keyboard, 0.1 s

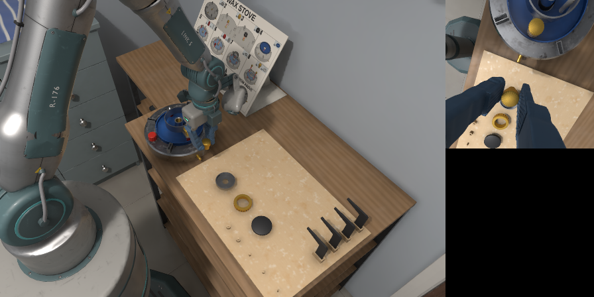R -44 753 629, 1 100 1, 77 -2 64, 24. Camera 893, 0 78 62, 100 1 0

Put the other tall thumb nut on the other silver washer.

> a13 w18 x5
